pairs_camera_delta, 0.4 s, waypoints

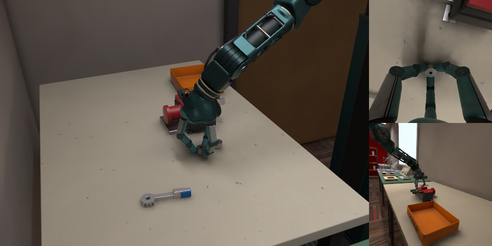R 43 64 935, 3 87 49, 100 -4 1, 22, tips 0 -20 152, 17 10 152, -16 9 151. Base. Camera 535, -3 -87 -49

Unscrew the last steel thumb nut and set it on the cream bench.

position x=-1 y=-27 z=-15 rotation rx=+0.2 ry=+3.4 rz=+1.9 grip=+15 thumb thumb_x=+0 thumb_y=-8 thumb_z=+0 index index_x=+8 index_y=+4 index_z=+0 middle middle_x=-8 middle_y=+5 middle_z=+0 | base forward=+0 left=+0 turn_left=+0.0
